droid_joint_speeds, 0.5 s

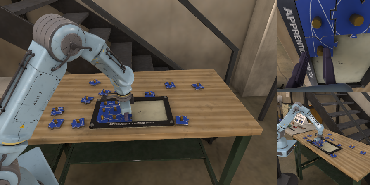R joints 5 36 16 107 -27 46 39, 551 60 42, 0 0 -100, 51 86 0, 30. Torso joints 521. Base. Camera 178 -485 594, 54 63 -56, 75 -66 -3

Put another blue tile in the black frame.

[0.02, 0.06, 0.10, -0.28, -0.12, 0.29, -0.43, 0.58, 0.000, 0.000, 0.000, 0.000]
